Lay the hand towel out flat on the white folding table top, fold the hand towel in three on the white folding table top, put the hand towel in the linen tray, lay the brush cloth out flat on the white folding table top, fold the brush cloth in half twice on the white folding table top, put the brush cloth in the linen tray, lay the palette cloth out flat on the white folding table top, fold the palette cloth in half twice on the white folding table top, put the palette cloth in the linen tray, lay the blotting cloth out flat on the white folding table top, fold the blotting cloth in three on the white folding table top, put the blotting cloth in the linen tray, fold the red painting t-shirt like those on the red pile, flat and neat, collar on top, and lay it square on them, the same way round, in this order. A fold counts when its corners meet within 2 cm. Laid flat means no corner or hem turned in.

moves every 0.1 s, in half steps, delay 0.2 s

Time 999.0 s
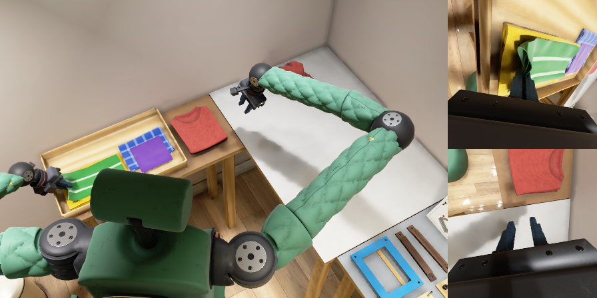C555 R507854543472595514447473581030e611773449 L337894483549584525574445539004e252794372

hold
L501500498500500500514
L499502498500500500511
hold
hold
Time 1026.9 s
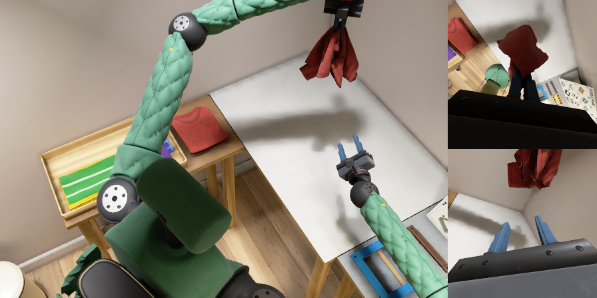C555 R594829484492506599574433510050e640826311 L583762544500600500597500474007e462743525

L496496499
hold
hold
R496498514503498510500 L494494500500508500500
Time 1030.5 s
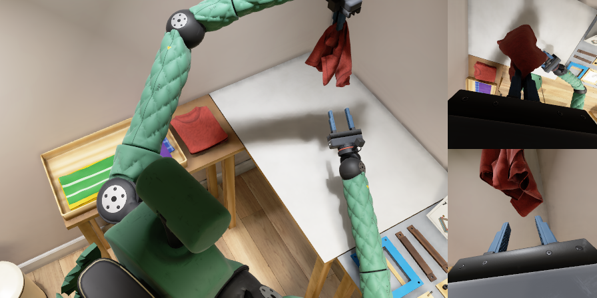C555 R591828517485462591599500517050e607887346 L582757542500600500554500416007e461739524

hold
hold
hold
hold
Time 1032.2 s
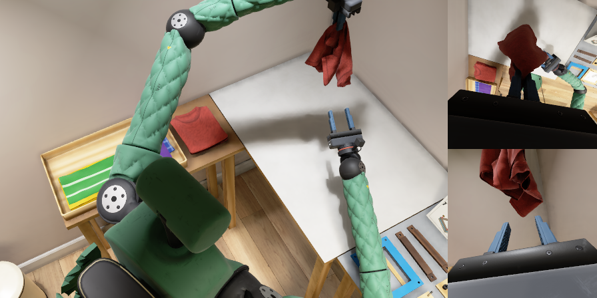C555 R591828517485462591599500517050e607887347 L582757542500600500554500416007e461739524

hold
Re510486505
hold
hold
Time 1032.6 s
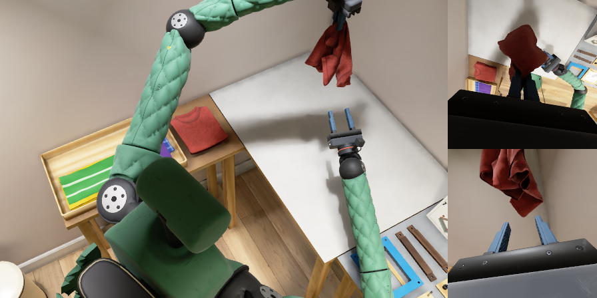C555 R591828517485462591599500517050e607886346 L582757542500600500554500416007e461739524

Re514484506
hold
Re516480506
hold
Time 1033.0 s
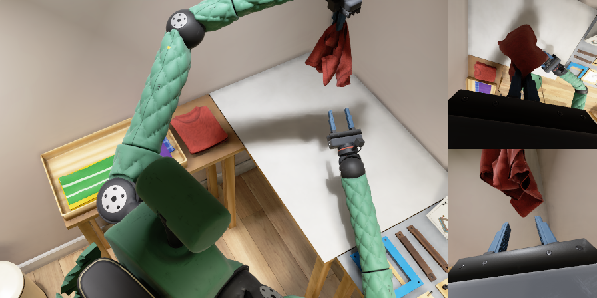C555 R591828517485462591599500517050e609885346 L582757542500600500554500416007e461739524

Re520476504
Re524472503
Re528466504
Re532462503
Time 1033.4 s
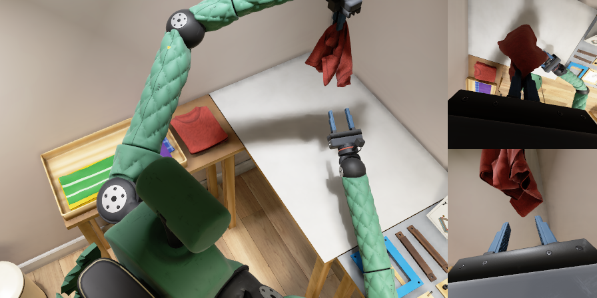C555 R591828517485462591599500517050e610883346 L582757542500600500554500416007e461739524

R496496499e537454504
Re545442503
Re551428503
Re556418504
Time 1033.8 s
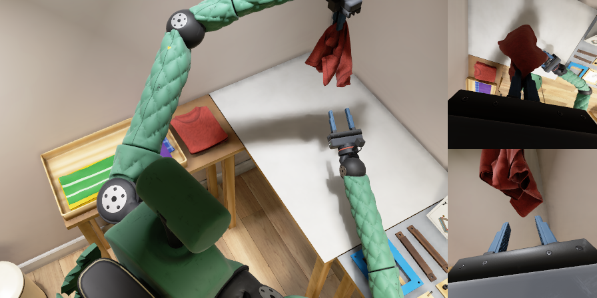C555 R591829517485462591599500517050e614879345 L582757542500600500554500416007e461739524

Re558408505
Re555406510
Re550406514
Re545406518
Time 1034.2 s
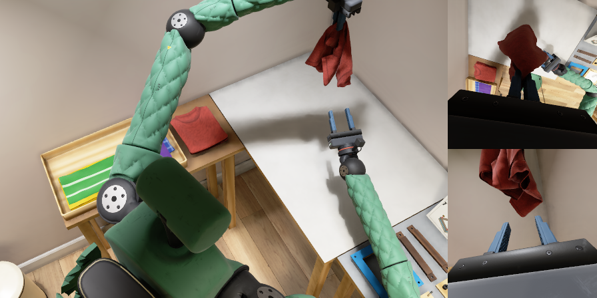C555 R591829517485462591599500516050e624865344 L582757542500600500554500416007e461739524

Re537406520
Re532408524
Re527410527
Re515444523 L496498499
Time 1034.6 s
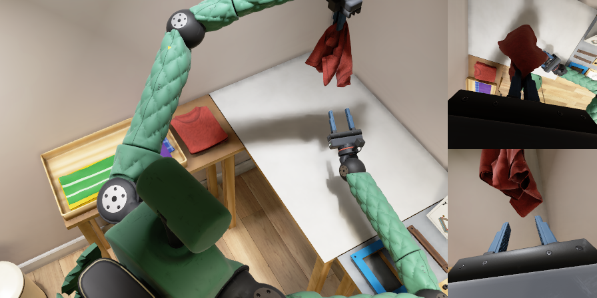C555 R591828517485462591599500516050e633845345 L582757542500600500554500416007e461739524

hold
hold
hold
hold
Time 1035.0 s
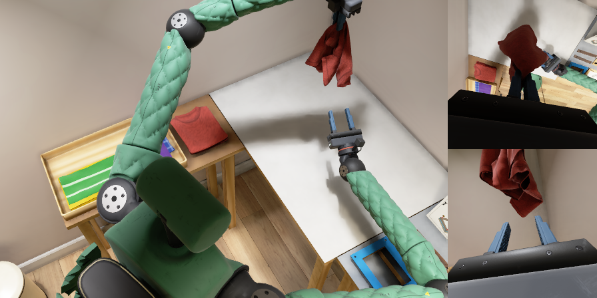C555 R591828517485462591599500517050e637833347 L582757542500600500554500416007e461739524

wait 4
R502496508505508494503
R510494518509514489500
R511494524511518488500
R511492522513518488494
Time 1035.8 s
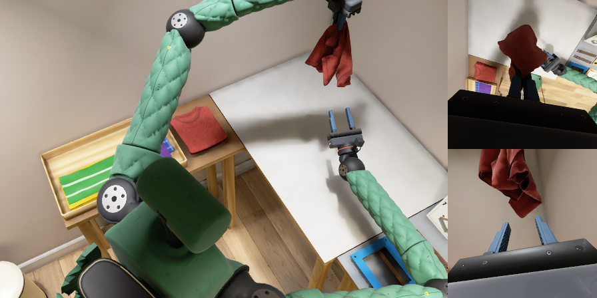C555 R592828518487461591599497513051e637833348 L582757542500600500554500416007e461739524

R509492522513520488500e485518542
R511492522512520486492
R511492524512518486500
R513492523513518488500
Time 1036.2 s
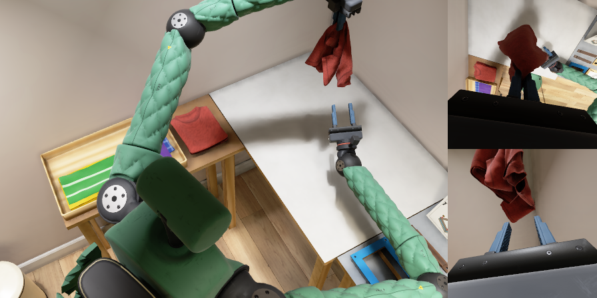C555 R595827523495454588599488499045e635837354 L582757542500600500554500416007e461739524

R512488526511518488500
R508484527511518488497
R507476529510516491500
R502470533508512493500
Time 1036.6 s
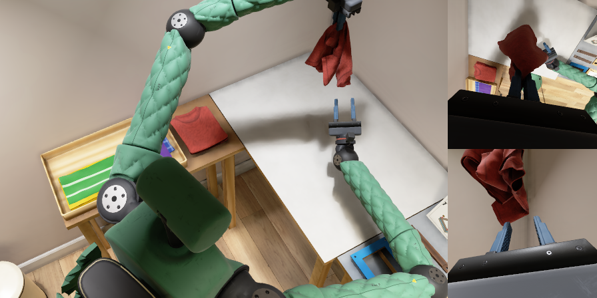C555 R598826529502446584596479485042e632840361 L582757542500600500554500416007e461739524

R501464537507510494500e483494555
R498464536507510494500
R498476521505506494500
R500488506501502498503
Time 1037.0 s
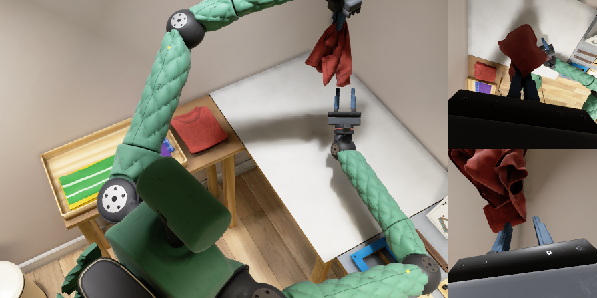C555 R599820536506441581593475475042e629841369 L582757542500600500554500416007e461739524

hold
hold
R497498497500500500495
hold
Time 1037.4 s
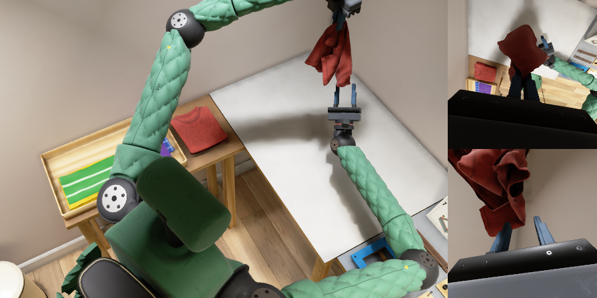C555 R599818538506440580592473473045e628840373 L582757542500600500554500416007e461739524

hold
R498496499
hold
hold
hold
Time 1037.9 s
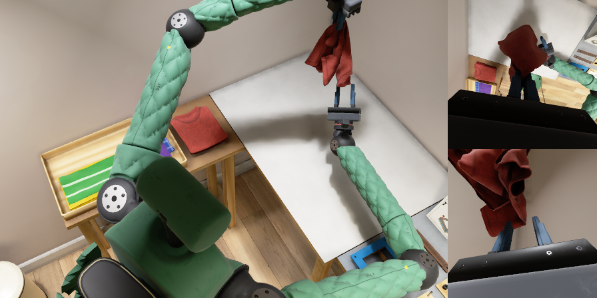C555 R599818538506440580593473473040e628840373 L582757542500600500554500416007e461739524

R499496496
hold
R499496496
hold
hold
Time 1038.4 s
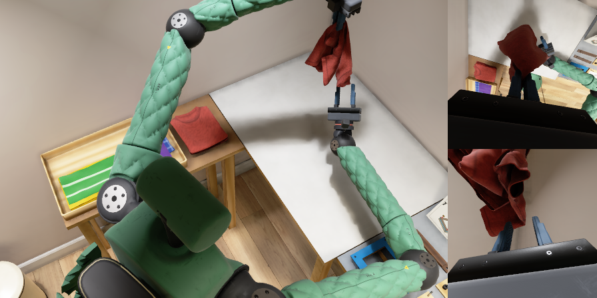C555 R599818538506440580593473473040e628840372 L582757542500600500554500416007e461739524

hold
R498488509
R500480521
R498476528
R498478528
R500476527
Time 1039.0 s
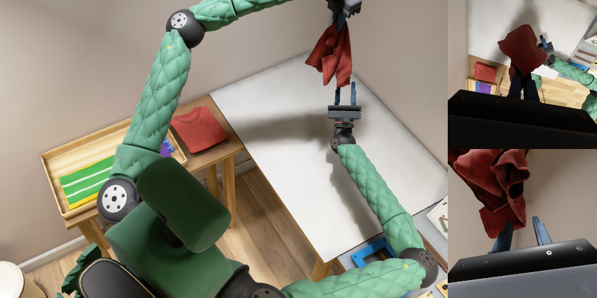C555 R599816540506440580593473473040e628840374 L582757542500600500554500416007e461739524

R499476525e486488538
R497476526
R496478522
R498486513
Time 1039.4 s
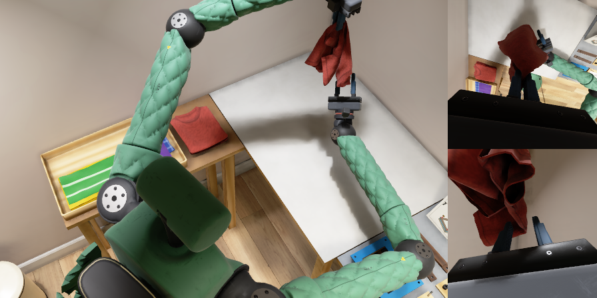C555 R599812547506440580593473473040e626838380 L582757542500600500554500416007e461739524

hold
hold
R499496496
hold
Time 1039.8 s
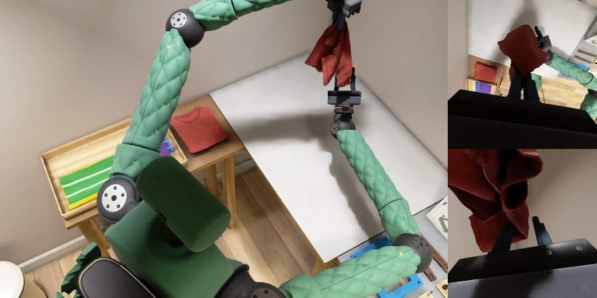C555 R599810550506440580592473473040e625836383 L582757542500600500554500416007e461739524

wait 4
R499496498500500500492
hold
hold
R497496497
R497496497500500500492
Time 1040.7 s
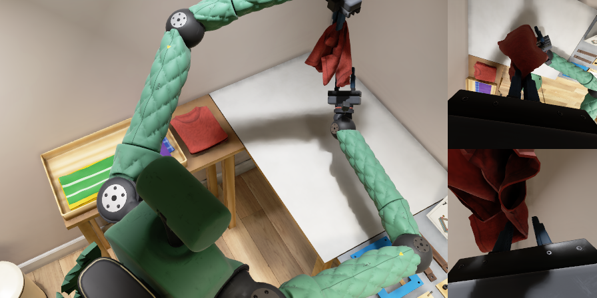C555 R599810550506440580593473473032e625836383 L582757542500600500554500416007e461739524

hold
R499496496502500499492
hold
hold
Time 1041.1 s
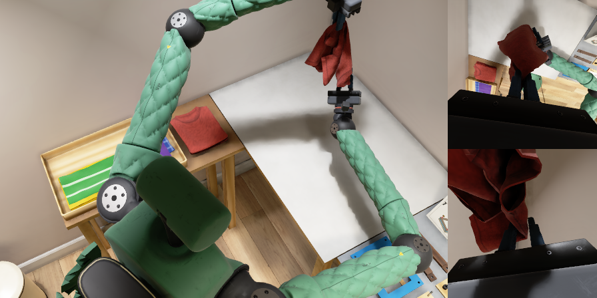C555 R599810550506440580593473473024e625836383 L582757542500600500554500416007e461739524

hold
R499496498500500500492
hold
R497496497500500500504
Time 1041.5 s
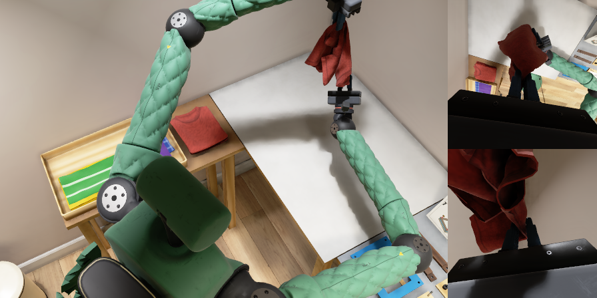C555 R599810550506440580592473473016e625836383 L582757542500600500554500416007e461739524

hold
hold
R499496498500502500495
R499496498500502500495
